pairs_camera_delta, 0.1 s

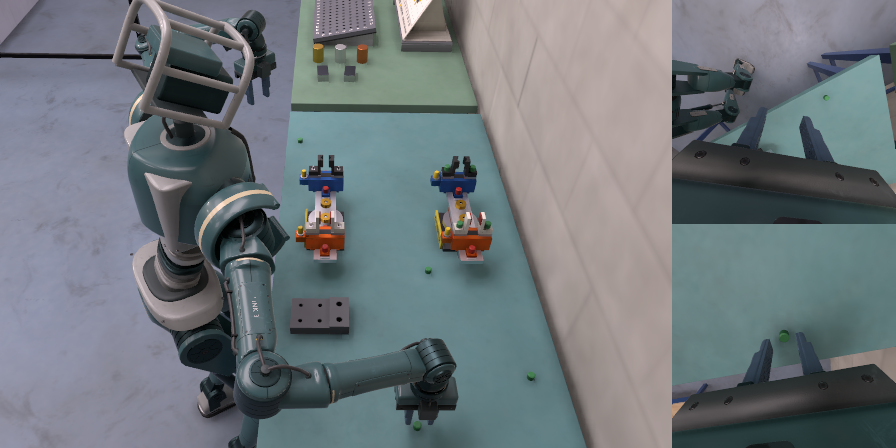R 166 386 1135, -2 71 70, 100 1 2, 34. L -219 -361 1607, -1 71 70, 68 -51 52, 47. Base. Camera 1110, 2 -71 -70

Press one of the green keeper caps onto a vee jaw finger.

R: position x=-1 y=+10 z=+10 rotation rx=+0.0 ry=-0.3 rz=-0.3 | L: position x=+0 y=+0 z=+0 | base forward=+0 left=+0 turn_left=+0.0
